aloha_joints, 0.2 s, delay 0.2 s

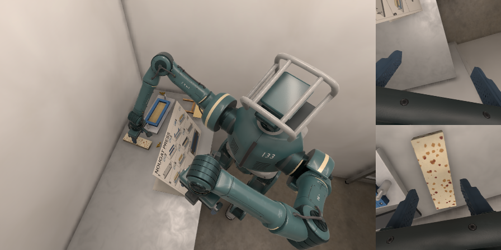R joints -19 129 -32 108 -69 31 -104, 316 -550 89, 6 -16 -99, 94 35 0, 67. L joints 122 2 -77 64 -65 115 -109, 415 -28 455, 0 0 -100, 0 100 0, 110. Torso joints 448. Base. Camera 549 47 1073, -41 -37 -83, -67 74 0
[2.124, 0.037, -1.341, 1.120, -1.140, 2.004, -1.897, 1.00, -0.334, 2.252, -0.566, 1.890, -1.197, 0.543, -1.809, 0.61, 0.448, 0.000, 0.000, 0.000]

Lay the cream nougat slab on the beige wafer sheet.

[2.124, 0.037, -1.341, 1.120, -1.140, 2.004, -1.897, 1.00, -0.463, 2.167, -0.496, 1.796, -1.248, 0.516, -1.797, 0.64, 0.447, 0.000, 0.000, 0.000]
